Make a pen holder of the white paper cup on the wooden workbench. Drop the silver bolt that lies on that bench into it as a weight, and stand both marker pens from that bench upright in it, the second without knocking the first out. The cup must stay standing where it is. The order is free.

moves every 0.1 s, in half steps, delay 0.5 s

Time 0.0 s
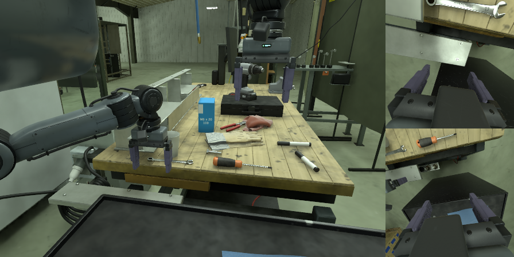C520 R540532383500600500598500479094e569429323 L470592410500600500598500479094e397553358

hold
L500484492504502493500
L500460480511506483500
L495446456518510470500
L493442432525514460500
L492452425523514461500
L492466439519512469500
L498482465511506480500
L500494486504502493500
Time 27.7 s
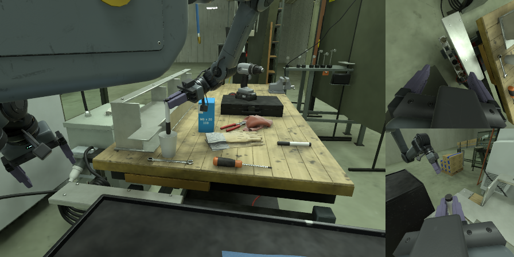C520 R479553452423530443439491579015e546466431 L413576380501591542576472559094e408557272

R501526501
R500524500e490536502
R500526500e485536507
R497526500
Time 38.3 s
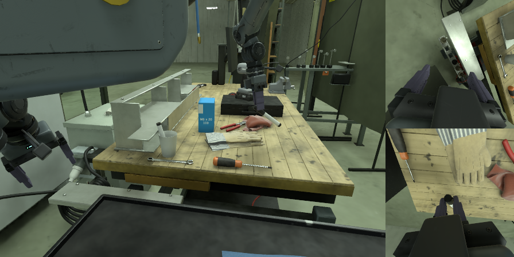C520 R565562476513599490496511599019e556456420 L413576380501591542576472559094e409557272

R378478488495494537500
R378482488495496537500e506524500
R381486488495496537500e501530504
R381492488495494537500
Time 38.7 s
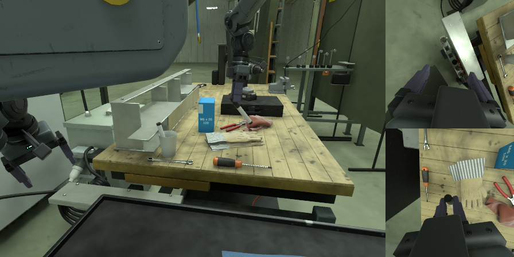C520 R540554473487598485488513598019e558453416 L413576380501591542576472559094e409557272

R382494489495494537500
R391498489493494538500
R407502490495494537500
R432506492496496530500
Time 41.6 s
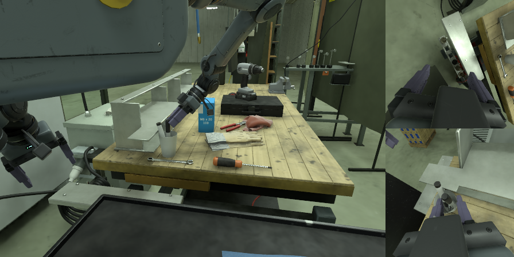C520 R479574466431567472470509595034e549473429 L413576380501591542576472559094e409557272

R540418516
R544418518
R544428518500498500536
R536446515e508490491
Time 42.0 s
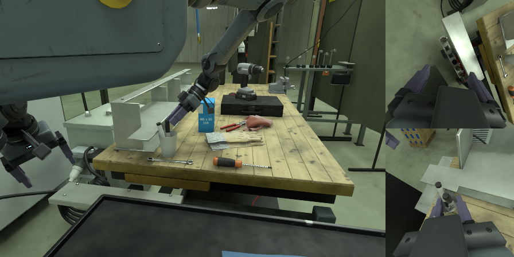C520 R480571466431567472470509595034e550473428 L412576380501591542576472559094e409557272

R526462511
R511480505
hold
hold
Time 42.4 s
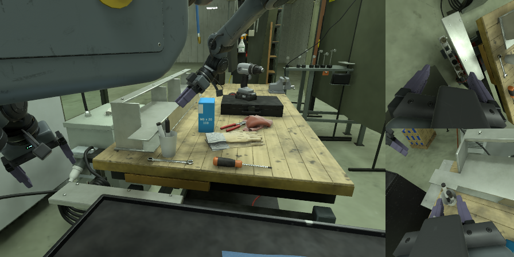C520 R489554470431567472470508595034e555466423 L413576380501591542576472559094e409557272

hold
hold
hold
hold
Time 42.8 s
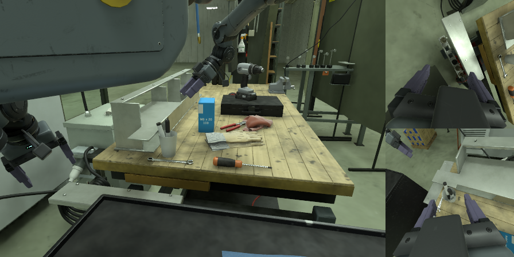C520 R494547472431567472469508595070e556464421 L413576380501591542576472559094e409557272

hold
hold
hold
hold
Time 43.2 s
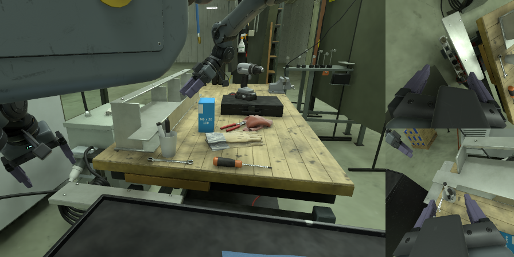C520 R494547472431567472469508595070e556464421 L413576380501591542576472559094e409557272

hold
hold
hold
hold
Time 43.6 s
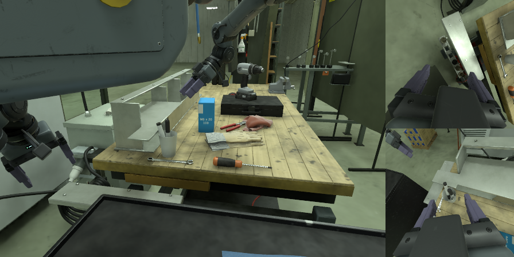C520 R494547472431567472469508595070e556464421 L413576380501591542576472559094e409557272

done
